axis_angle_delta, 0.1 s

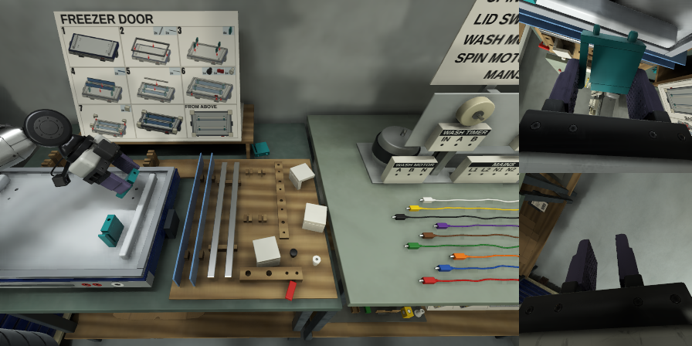R 303 -321 383, 39 0 -92, -1 -100 0, 25. L 278 554 173, 38 -47 -80, 68 73 -11, 55. Base. Head 44 48. Camera 217 54 623, 48 46 -74, 69 -72 0

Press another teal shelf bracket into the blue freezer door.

right position: 0.0 0.0 0.0
left position: -0.1 1.0 -0.6; rotation: -0.57 -0.82 0.00 9.8; gripper: 4.6
base: 0.0 0.0 0.0
head: -0.1 0.0
